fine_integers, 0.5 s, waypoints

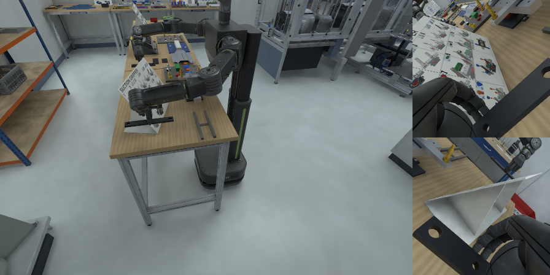R 541 -246 1059, 0 0 -100, 2 100 0, 27, tips 13 19 104, 20 59 106, 5 59 105, -9 36 47, -18 35 43. L 524 365 1017, 0 0 -100, 3 100 0, 27, tips 13 -19 105, 19 -58 106, 5 -58 105, -9 -36 47, -18 -35 43. Base. Camera 445 1158 1595, -19 -71 -67, -97 24 2
54146,-24644,105896,-261,-31376,30,2732,1313,1868,10444,2039,5851,10561,497,5868,10527,-882,3616,4675,-1818,3476,4269,52392,36525,101669,-429,-31369,32,2732,1331,-1851,10458,1947,-5845,10551,532,-5840,10514,-888,-3621,4721,-1824,-3518,4277,0,0,0

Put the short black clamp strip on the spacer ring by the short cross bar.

54124,-24729,106027,-171,-31364,45,1216,1446,3365,10121,1890,5094,10343,519,5178,10238,-901,3640,4636,-1753,3378,4373,52314,36464,101799,-430,-31376,26,1232,1385,-3266,10092,1864,-5044,10354,509,-5198,10262,-907,-3647,4713,-1790,-3520,4273,-2725,-197,-9
